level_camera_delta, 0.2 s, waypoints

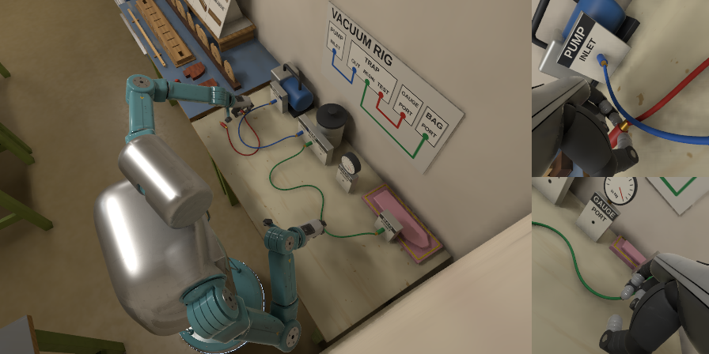R 86 1086 386, 10 99 6, 86 -12 49, 14, tips 17 26 106, 17 68 108, 6 43 74. L -173 1155 986, -11 98 17, -85 0 -53, 4, tips 18 -33 107, 18 -59 108, 7 -44 68. Base. Camera 1179, -5 87 49, 100 6 0

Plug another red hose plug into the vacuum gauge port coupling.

R500499500500499500499t500500500i501501500m500500499 L480490485500500500496t500498498i501503498m500500499 B500499500
